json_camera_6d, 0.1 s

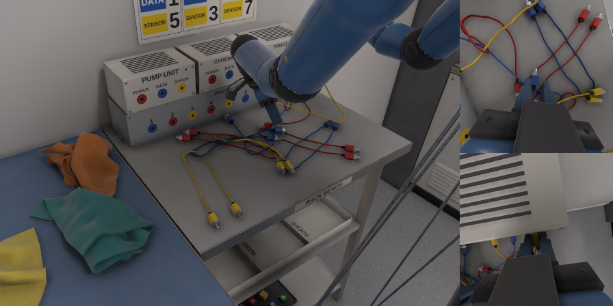R 240 -321 1260, -25 53 81, 82 -33 47, 18. L 131 -103 1107, 41 71 57, 10 59 -80, 23. Base. Camera 629, 2 -81 -59
{"right": {"position": [0.240, -0.321, 1.260], "rotation": [-0.514, -0.783, 0.350, 0.819, -0.327, 0.471], "gripper": 0.018}, "left": {"position": [0.131, -0.103, 1.107], "rotation": [0.908, -0.383, -0.172, 0.096, 0.589, -0.803], "gripper": 0.023}, "base": [0.000, 0.000, 0.000]}

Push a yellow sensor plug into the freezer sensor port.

{"right": {"position": [0.241, -0.320, 1.259], "rotation": [-0.514, -0.783, 0.350, 0.819, -0.327, 0.471], "gripper": 0.029}, "left": {"position": [0.132, -0.103, 1.106], "rotation": [0.908, -0.382, -0.172, 0.096, 0.589, -0.802], "gripper": 0.023}, "base": [0.000, 0.000, 0.000]}
